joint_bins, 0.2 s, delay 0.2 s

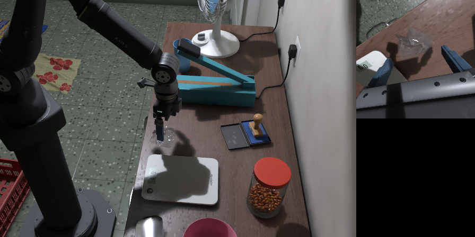R joints -38 35 94 0 51 7, 417 314 884, 0 0 -100, -52 85 0, 110. Camera 1104 -221 1759, -55 46 -70, 64 77 0

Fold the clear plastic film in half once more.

128 128 128 128 128 120 254
